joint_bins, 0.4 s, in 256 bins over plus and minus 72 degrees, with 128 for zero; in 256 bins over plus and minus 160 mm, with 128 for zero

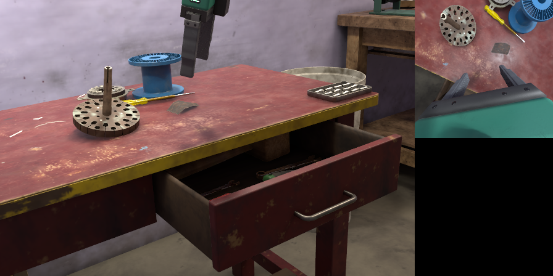R joints 81 26 19 56 0 62 -32, 164 -642 889, 5 -29 -96, -76 -64 15, 85. Torso joints 359. Camera 611 101 1049, -50 -80 -34, -84 55 -6

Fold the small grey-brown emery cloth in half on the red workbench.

138 161 119 101 112 122 158 197 128
